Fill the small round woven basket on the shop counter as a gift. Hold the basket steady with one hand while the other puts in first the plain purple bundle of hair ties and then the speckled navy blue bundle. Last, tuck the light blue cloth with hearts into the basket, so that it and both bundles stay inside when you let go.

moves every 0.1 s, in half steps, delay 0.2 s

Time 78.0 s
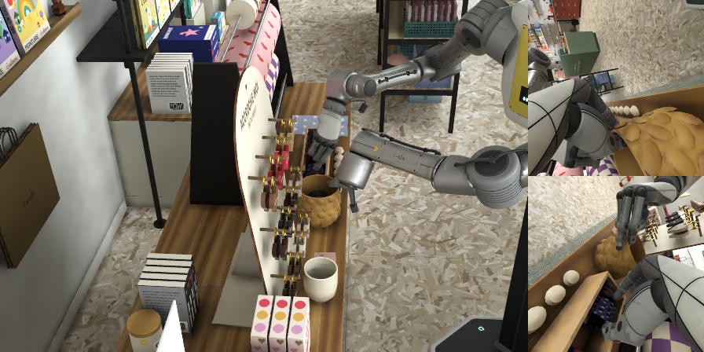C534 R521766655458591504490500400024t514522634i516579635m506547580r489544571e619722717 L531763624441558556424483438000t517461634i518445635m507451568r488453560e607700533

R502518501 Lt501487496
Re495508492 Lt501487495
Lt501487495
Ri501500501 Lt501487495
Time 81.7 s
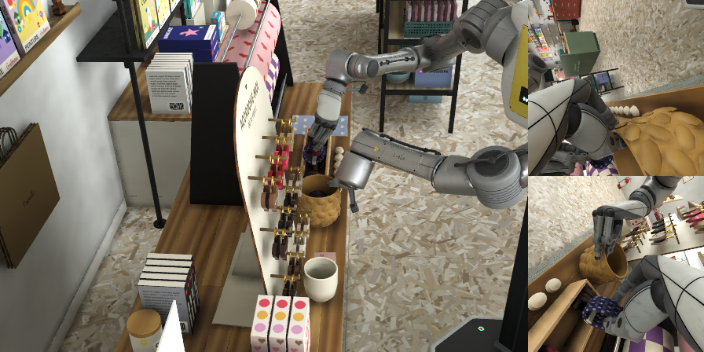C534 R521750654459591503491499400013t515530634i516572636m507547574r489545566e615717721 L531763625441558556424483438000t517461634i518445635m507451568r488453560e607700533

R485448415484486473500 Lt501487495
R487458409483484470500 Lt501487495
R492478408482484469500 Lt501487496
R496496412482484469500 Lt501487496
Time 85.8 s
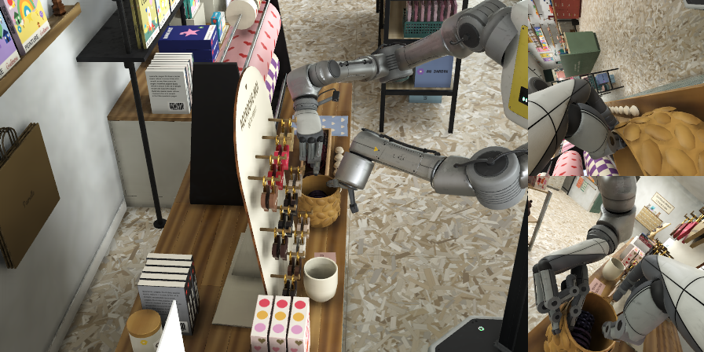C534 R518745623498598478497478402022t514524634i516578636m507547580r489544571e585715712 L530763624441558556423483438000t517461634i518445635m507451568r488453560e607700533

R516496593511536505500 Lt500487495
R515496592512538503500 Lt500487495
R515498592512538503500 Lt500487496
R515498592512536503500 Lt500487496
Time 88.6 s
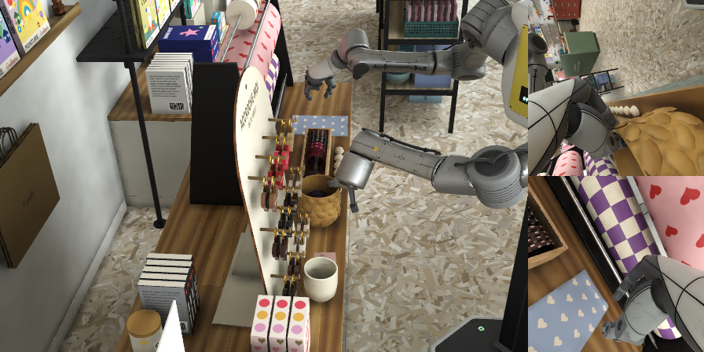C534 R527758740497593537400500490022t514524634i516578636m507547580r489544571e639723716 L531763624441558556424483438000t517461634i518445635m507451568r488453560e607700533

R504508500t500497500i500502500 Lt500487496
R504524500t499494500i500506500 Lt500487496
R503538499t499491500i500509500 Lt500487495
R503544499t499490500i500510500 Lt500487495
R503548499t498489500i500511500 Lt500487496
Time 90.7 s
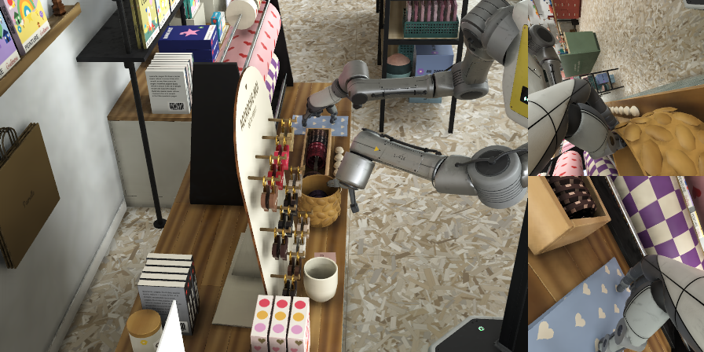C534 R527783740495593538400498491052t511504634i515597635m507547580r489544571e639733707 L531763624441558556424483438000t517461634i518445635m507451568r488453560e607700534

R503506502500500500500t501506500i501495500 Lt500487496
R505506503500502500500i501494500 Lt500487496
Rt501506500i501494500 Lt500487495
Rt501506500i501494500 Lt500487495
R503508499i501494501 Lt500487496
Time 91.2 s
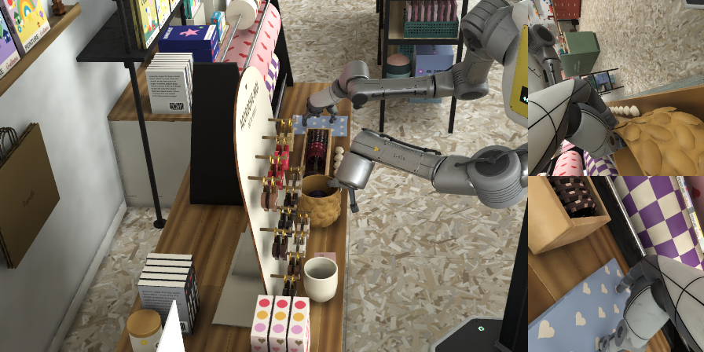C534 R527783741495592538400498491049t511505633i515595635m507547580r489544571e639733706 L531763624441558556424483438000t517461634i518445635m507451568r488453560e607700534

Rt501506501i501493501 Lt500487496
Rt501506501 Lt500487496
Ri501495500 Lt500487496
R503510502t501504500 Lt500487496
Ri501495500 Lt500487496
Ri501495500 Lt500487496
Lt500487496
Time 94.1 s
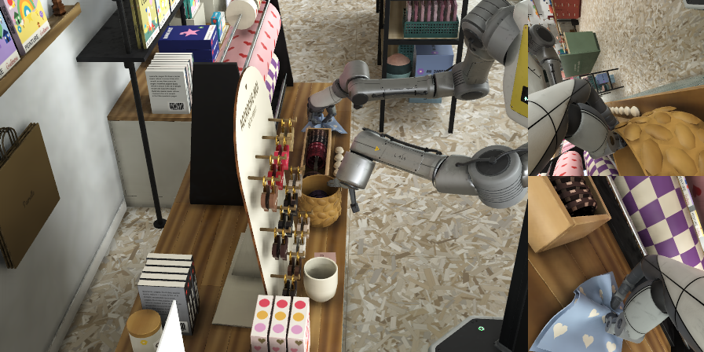C534 R527783741495592538400499491000t517537630i520555628m507547576r489544568e639733706 L531763625441558556424483438000t517461634i518445635m507451568r488453560e607700534

R504510500499500502500t501524490i502484492m500500497r500500497 Lt500487496
Rt502525490i503484492m500500497r500501497 Lt500487496
Rt502525490m500500497r500501497 Lt500487495
Rt502525490m500501497 Lt500487495
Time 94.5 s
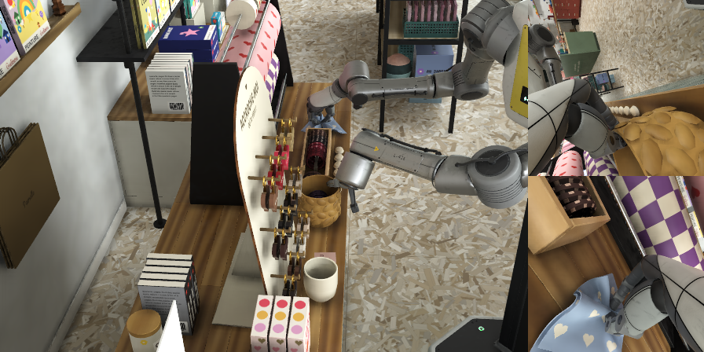C534 R527783741495592538400498491000t517537631i520553629m507547572r489544564e639733706 L531763624441558556424483438000t517461634i518445635m507451568r488453560e607700534

Rt502525489r500501498 Lt500487496
R502504501t502525489i503484491m500501498 Lt500487496
R502494501t502525489m500501499r499502499 Lt500487496
R503478502t502525489i503483491 Lt500487496
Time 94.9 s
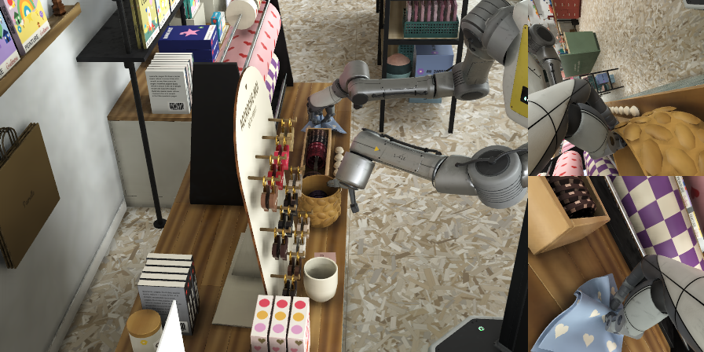C534 R527783741495592538400498491000t517537632i519553629m507548569r489545561e639733706 L531763624441558556424483438000t517461634i518445635m507451568r488453560e607700534

R504464500t502526489i503482491 Lt500487496
R505446496t501520492i502486494m500500499e503486514 Lt500487496
R507430493t500513495i501492497r500501499e503482518 Lt500487496
R506416490t500509497i500495499 Lt500487496
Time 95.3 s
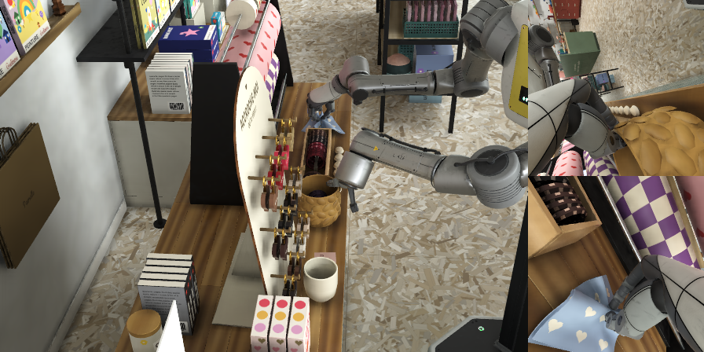C534 R527778741495593537400498491000t517538632i519554630m507549568r489547560e640732708 L530763625441558556424483438000t517461634i518445635m507451568r488453560e607700533

R508408488t501514496i501491497 Lt500487496
R508406488t501518493i502486494r500499500 Lt500487496
R508410491t502523491i504481491m500500501 Lt500487495
R508420491t503527488i505477488 Lt500487495
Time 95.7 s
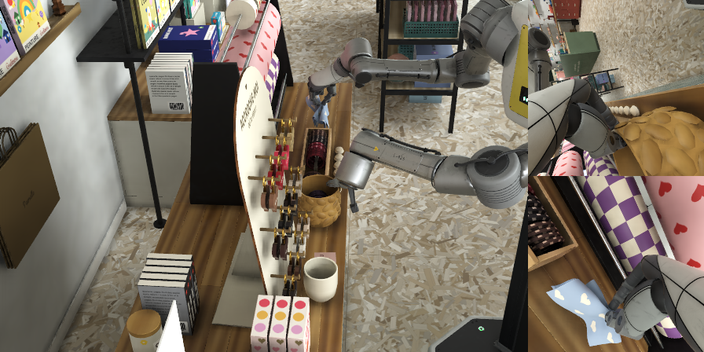C534 R528761739494592538400497491000t517538632i519554632m507549567r489548559e642727712 L531763625441558556424483438000t517461634i518445635m507451568r488453560e607700533

R507432493t503531486i505474486 Lt500487496
R504452493t504534484i506472484 Lt500487496
R504478498t503532486i505474486 Lt500487496
Rt503525490i504480490m500500499 Lt500487496
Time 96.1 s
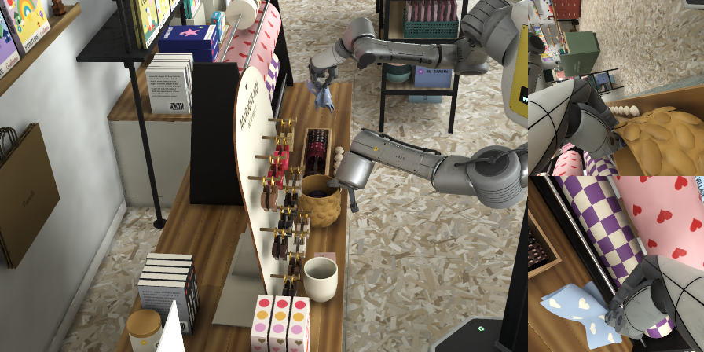C534 R529746737494592538400498491000t517538633i519553633m507549568r489547560e642720718 L531763625441558556424483438000t517461634i518445635m507451568r488453560e607700533

Rt501518494i502487495r500501499 Lt500487496
R503498499t502518495i502488496 Lt500487496
Rt501518494i502488495r501500500 Lt500487496
Rt502519494i503487495 Lt500487496
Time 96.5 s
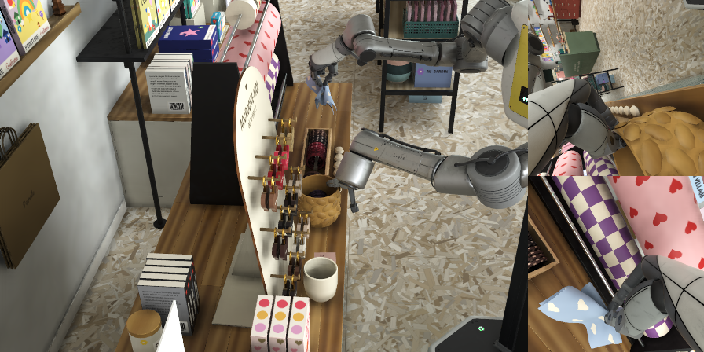C534 R529745737495593537400498491000t516537634i519552634m507549567r488547559e642719719 L531763625441558556424483438000t517461634i518445635m507451568r488453560e607700533

Rt502520493m500500501 Lt500487496
Rt502519494i500486494r500500501 Lt500487496
Rt501515495i493488495 Lt500487495
Rt501513495 Lt500487495
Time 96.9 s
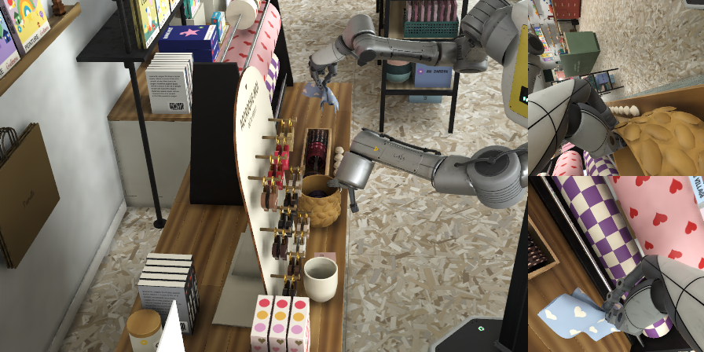C534 R529745737495593537400498491000t517543633i528551634m507549567r489547559e641719719 L531763624441558556424483438000t517461634i518445635m507451568r488453560e607700533

Rt501513495i496485493 Lt500487496
Rt501516494i504480491 Lt500487496
Rt502520492i505477489 Lt500487496
Rt502524490i505473486 Lt500487496
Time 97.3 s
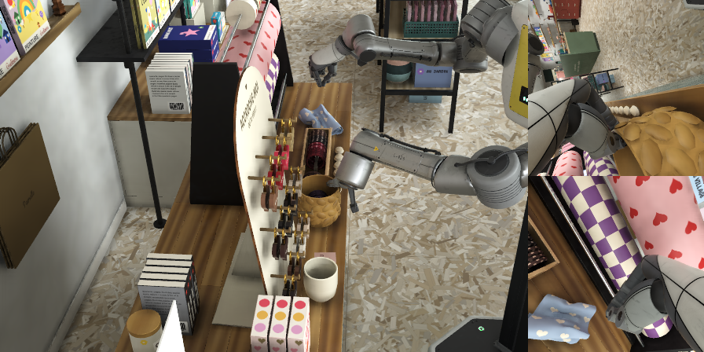C534 R529745737495593537400498491000t518544633i518553635m507549568r489547560e641719719 L531763625441558556424483438000t517461634i518445635m507451568r488453560e607700533

Rt503527487i506470483 Lt500487496
Rt503530485i507466481 Lt500487496
Rt504533482i508463477 Lt500487496
R504506500500498500500t503529485i506468481m500500501r500499501 Lt500487496
R503524502500496500500t499506497i501494497m500499505r500498504 Lt500487496
R504542505500492500500t495476502i498526502m500499506r500499507 Lt500487496
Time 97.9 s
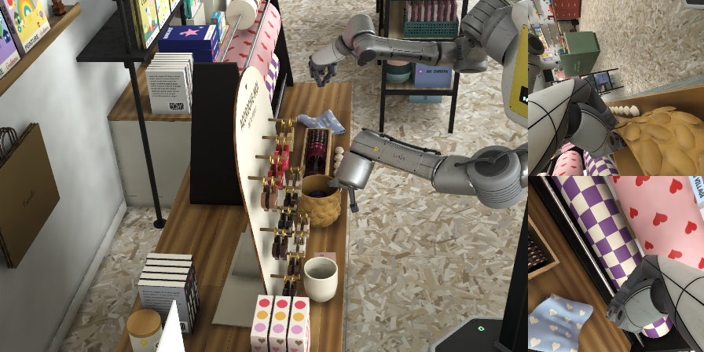C534 R529745737495593537400498491000t518545633i518554635m507549568r489547560e642719719 L531763625441558556424483438000t517461634i518445635m507451568r488453560e607700533

R504554505500490500500t494465502i498538500m500498509r500498509 Lt500487496
R506560506500490500500t494467501i498535500m500498506r500498507 Lt500487495
R505562503499490502500m500499504 Lt500487495
R505562503499488502500m500501503 Lt500487496
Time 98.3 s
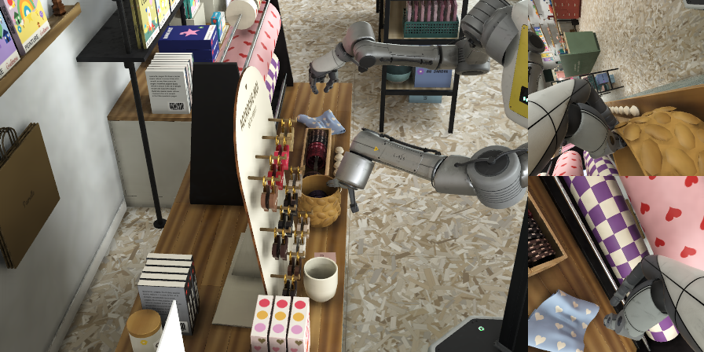C534 R529752738493593537401498486019t514526635i517575637m507547575r489545567e643720718 L531763625441558556424483438000t517461634i518445635m507451568r488453560e607700533

R506562506500488500500 Lt500487496
R506562506500490500500e498514489 Lt500487496
R504560505500490500500e496516488 Lt500487496
R504556505500490500500 Lt500487496
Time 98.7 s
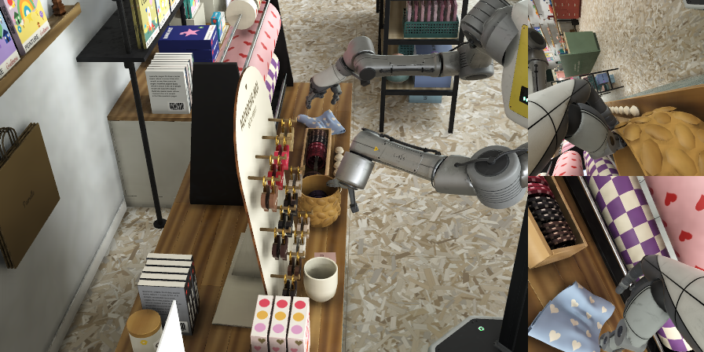C534 R529768739490593536403499478045t512508634i516593635m507547580r489543571e645723715 L531763624441558556424483438000t517461634i518445635m507451568r488453560e607700533

R503546502 Lt500487496
R504536500499496502500 Lt500487496
R503526499 Lt500487496
R504518500 Lt500487496
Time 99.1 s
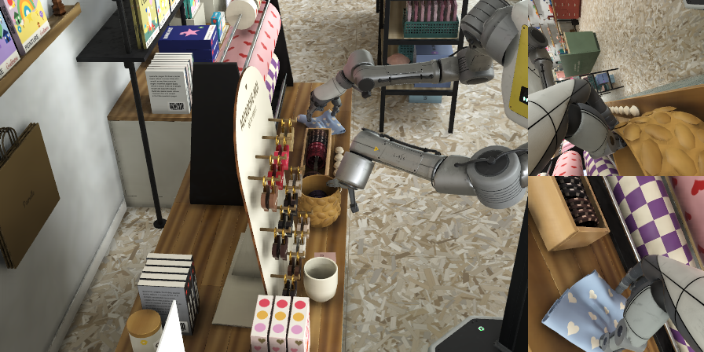C534 R530778740489593535404499473046t512508634i516593635m507547580r489543571e644725714 L531763625441558556424483438000t517461634i518445635m507451568r488453560e607700533

R503514499 Lt500487496
R503510499 Lt500487496
R503506499 Lt500487496
Rt500501500 Lt500487495
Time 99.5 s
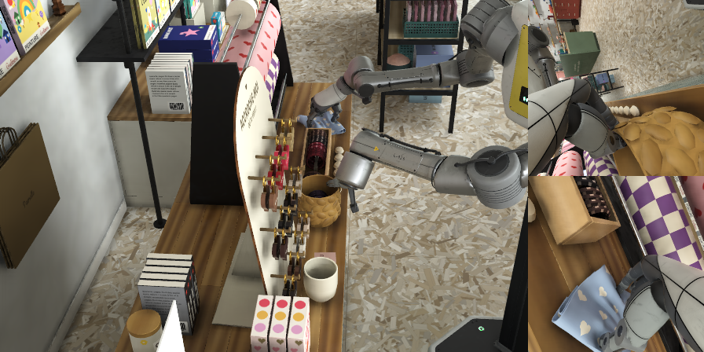C534 R530783740488593535404498472046t512508634i516593635m507547580r489543571e644726712 L531763624441558556424483438000t517461634i518445635m507451568r488453560e607700533

Lt500487495
Lt500487496
Rt500504500i500497500 Lt500487496
Rt501505500i500495500 Lt500487496
Lt500487496
Ri501495500 Lt500487496
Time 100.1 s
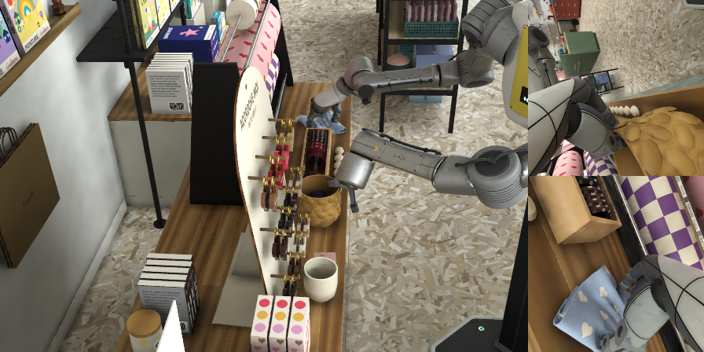C534 R530783740488593536404499471045t512508633i516592635m507547580r489543571e644726712 L531763624441558556424483438000t517461634i518445635m507451568r488453560e607700534

Rt501505501i501495500 Lt500487496
Ri501495500 Lt500487496
Ri501495500 Lt500487496
Rt500503500i500495500 Lt500487496
Ri500495500 Lt500487496
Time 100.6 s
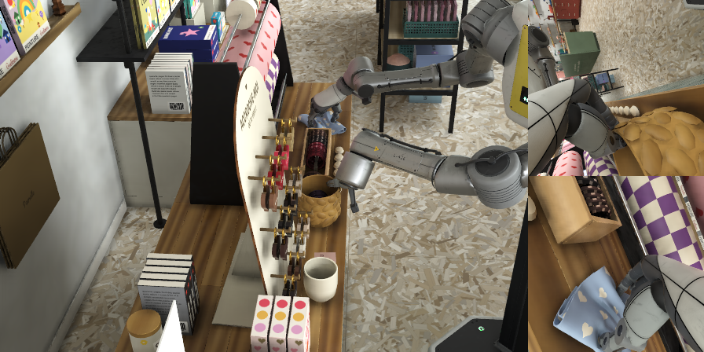C534 R530783740488593536404499472041t512509634i516586635m507547580r489543571e644726712 L531763624441558556424483438000t517461634i518445635m507451568r488453560e607700534

Ri500495500 Lt500487496
Ri500495500 Lt500487495
Lt500487495
Rt501504500i501495500 Lt500487496
Ri501495500 Lt500487496
Ri501495500 Lt500487496
Rt501505500i501495500 Lt500487496
Ri501494500 Lt500487496
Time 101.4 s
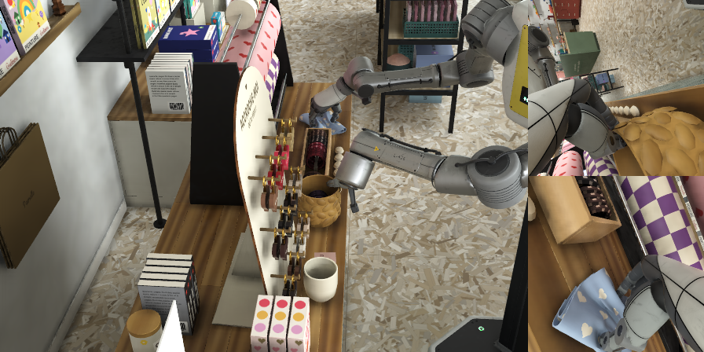C534 R529783740488593536404498472036t512510634i516578635m507547580r489543571e644726712 L531763624441558556424483438000t517461634i518445635m507451568r488453560e607700534

Rt501505500i500494500 Lt500487496
Rt501505501i500494500 Lt500487496
Rt501506500i501493499 Lt500487496
Ri501492499 Lt500487496
Rt501506500i501494500 Lt500487496
Rt501506500 Lt500487496
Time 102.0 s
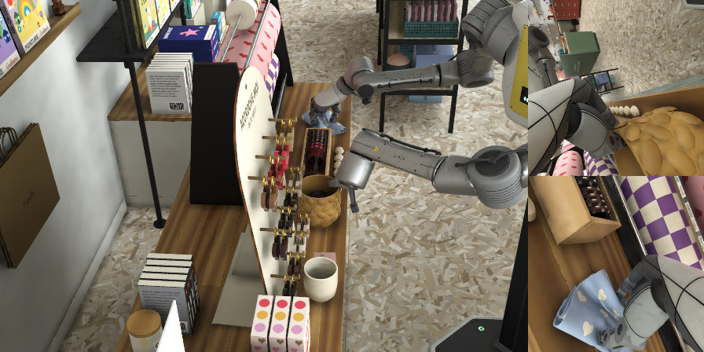C534 R530782740488593536404498472030t512513634i516573636m507547580r489543571e644726712 L531763624441558556424483438000t517461634i518445635m507451568r488453560e607700534

Rt501506500i501495500 Lt500487495
Rt501506500i501494500 Lt500487495
Rt501506500i501493500 Lt500487496
Rt501506500i501492499 Lt500487496
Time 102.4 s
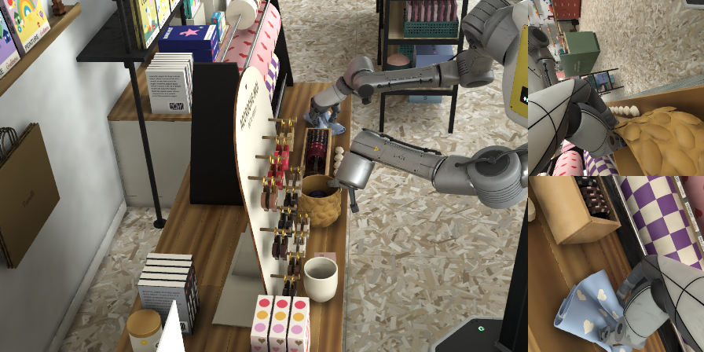C534 R529782740488593536404498471024t513517634i516568636m507547580r489543571e644726712 L531763624441558556424483438000t517461634i518445635m507451568r488453560e607700534

Rt501506500i501491499 Lt500487496
Rt501506500i501491499 Lt500487496
Rt501506500i501493499 Lt500487496
Rt501507500i501492498 Lt500487496
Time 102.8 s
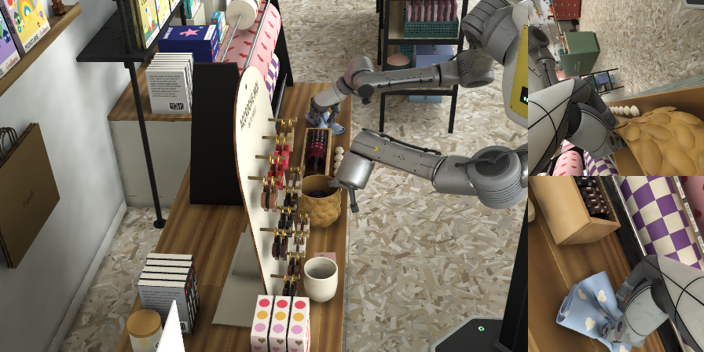C534 R529782740487593535404498471017t514522634i517562636m507547580r489543571e644726712 L531763624441558556424483438000t517461634i518445635m507451568r488453560e607700534

Rt501507500i501493498 Lt500487496
Rt502508500 Lt500487496
Rt501504499 Lt500487496
Lt500487496
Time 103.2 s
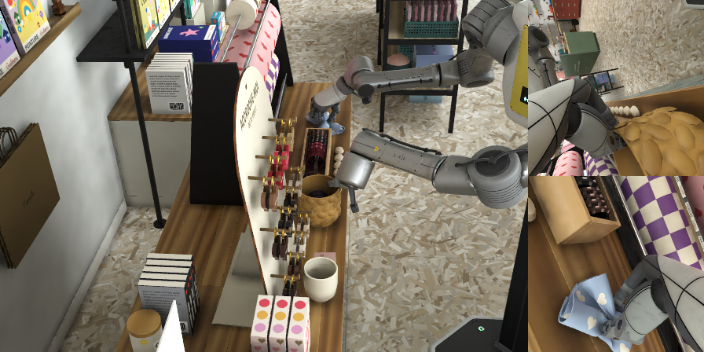C534 R530782740488593536404498472010t514525635i518555635m507547580r489543571e644726712 L531763624441558556424483438000t517461634i518445635m507451568r488453560e607700534

Lt500487496
Lt500487495
Rt501514498i501493498m500500499 Lt500487495
Rt503529492i504479490m500500497r500500497 Lt500487496
Rt505541485i507467480m500500496 Lt500487496
Rt505541483i508465478r500500497 Lt500487496
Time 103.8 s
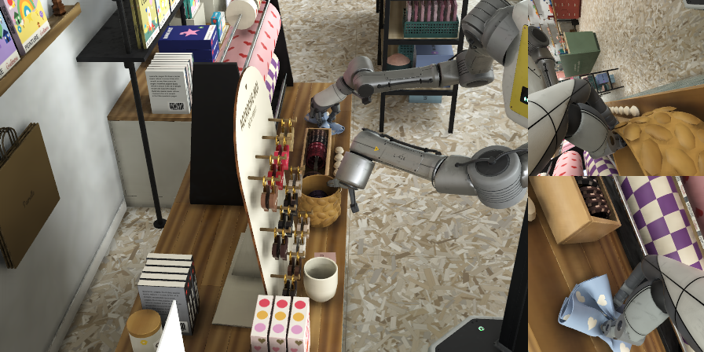C534 R530782740488593536404499472006t515528634i518552635m507547580r489543571e644726713 L531763624441558556424483438000t517461634i518445635m507451568r488453560e607700534

Rt505540483m500500497r500500497 Lt500487496
Rt505539483m500500497r500500497 Lt500487496
Rt505541483i508465477m500500497r500500497 Lt500487496
Rt505542482i508464476m500500497r500501497 Lt500487496
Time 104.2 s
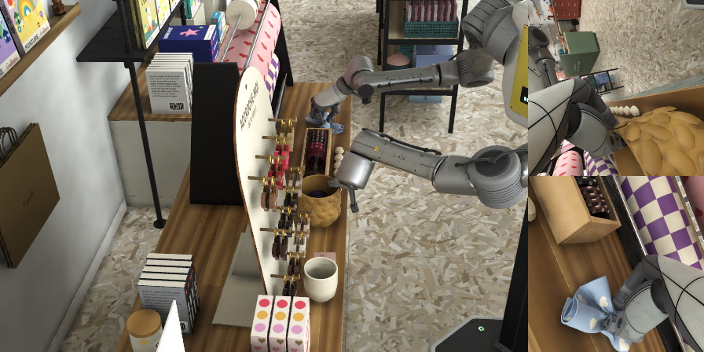C534 R530782740488593536404499472001t515531634i519551634m507547576r489543567e644726712 L531763624441558556424483438000t517461634i518445635m507451568r488453560e607700534

Rt505542482m500500497r500501497 Lt500487496
Rt505542482m500500497r500501497 Lt500487496
Rt505542482m500500497r500501498 Lt500487496
Rt505542482m500501497 Lt500487496
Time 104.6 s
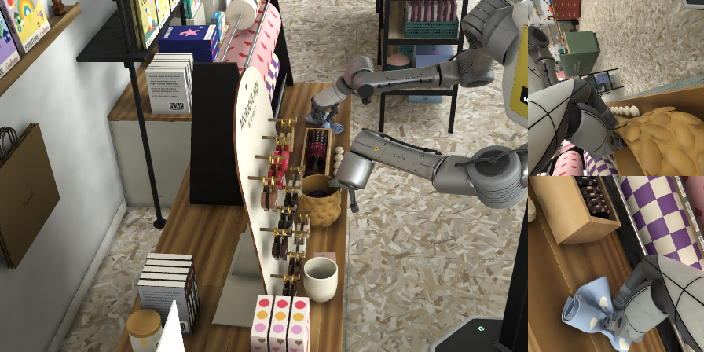C534 R530782740488593536404498472001t516532634i519551634m507547571r489544563e644726712 L531763624441558556424483438000t517461634i518445635m507451568r488453560e607700534

R503504499t505542481r500502499 Lt500487495
R503492499t505542481m500501499 Lt500487495
R503480499t505542481 Lt500487496
R503464499t505542481 Lt500487496
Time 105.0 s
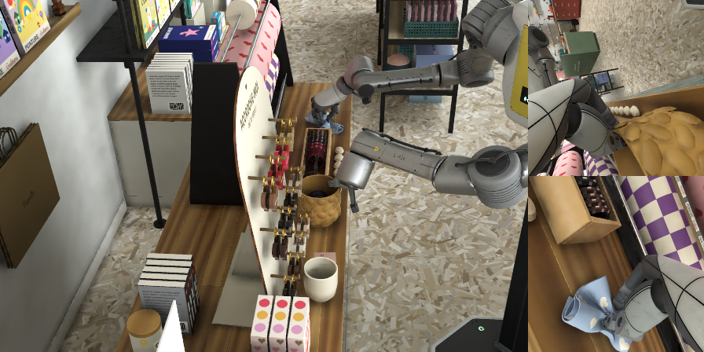C534 R530782740488593536404499472001t516532634i519551634m507548568r489546561e644726713 L531763624441558556424483438000t517461634i518445635m507451568r488453560e607700534

R505450496t505542481 Lt500487496
R507432493t505542481 Lt500487496
R506420490t505542481 Lt500487496
R506410490t505542481 Lt500487496
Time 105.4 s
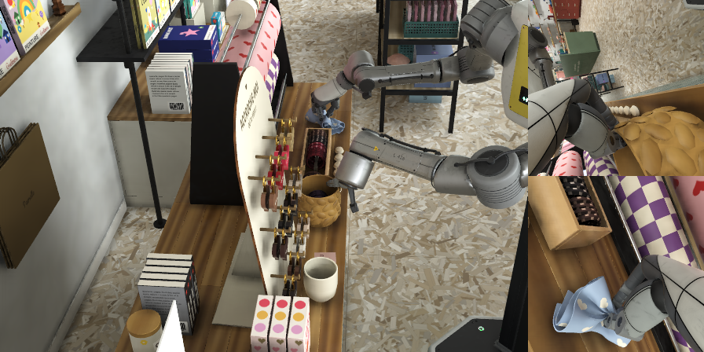C534 R530776740488593535404498472001t516532634i519551634m507548568r489547560e645724715 L531763625441558556424483438000t517461634i518445635m507451568r488453560e607700533

R506406490t505542481e503464525 Lt500487496
R509410489t505542481 Lt500487496
R508418491t505542481 Lt500487496
R507432493t505542481 Lt500487496
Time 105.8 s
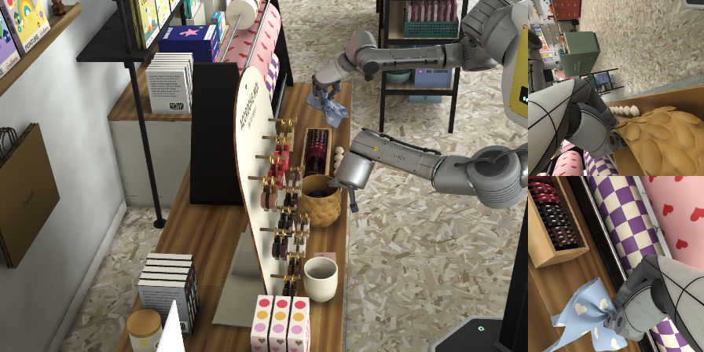C534 R531759738488593535404498472001t516532634i519551634m507548568r489547560e647717720 L531763625441558556424483438000t517461634i518445635m507451568r488453560e607700533

R504448493t505542481 Lt500487496
R503472495t505542481 Lt500487496
Rt505542481 Lt500487495
Rt505542481 Lt500487495
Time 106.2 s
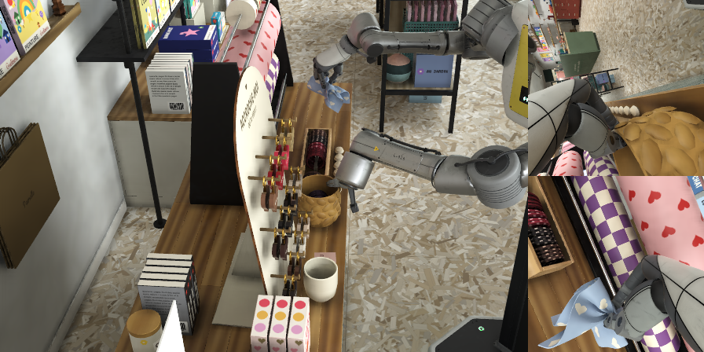C534 R532745736488593535404498472001t516532634i519551634m507548568r489547560e648710724 L531763625441558556424483438000t517461634i518445635m507451568r488453560e607700533

Rt505542481 Lt500487496
Rt505542481 Lt500487496
Rt505542481 Lt500487496
Rt505542481 Lt500487496
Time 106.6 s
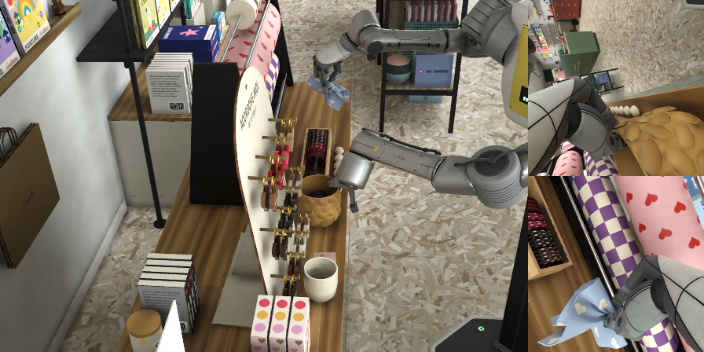C534 R532744736488593535404498472001t516532634i519551634m507548568r489547560e648709724 L531763625441558556424483438000t517461634i518445635m507451568r488453560e607700533

Rt505542481 Lt500487496
Rt505542481 Lt500487496
Rt505542481 Lt500487496
Rt505542481 Lt500487496
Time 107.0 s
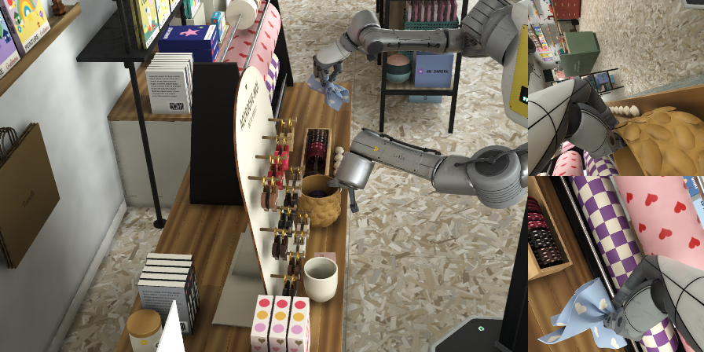C534 R532744736488593535404498472001t516532634i519551634m507548568r489547560e648709724 L531763625441558556424483438000t517461634i518445635m507451568r488453560e607700533

Rt505542481 Lt500487496
Rt505542481 Lt500487496
R502494489500498500500t505542481 Lt500487496
R498486473498492499500t505542481 Lt500487496
R494478449497486498500t505542481 Lt500487496
R491472428495478497500t505542481 Lt500487495
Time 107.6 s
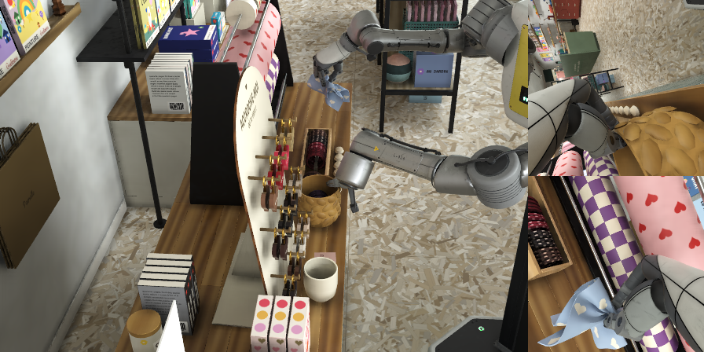C534 R532744735488593535404498471001t516532634i519551634m507548568r489547560e648709724 L531763625441558556424483438000t517461634i518445635m507451568r488453560e607700533

R488470412493474496500t505542481 Lt500487495
R486468403492470495500t505542481 Lt500487496
R484470398490468494500t505542481 Lt500487496
R487474394490466494500t505541482e447480516 Lt500487496
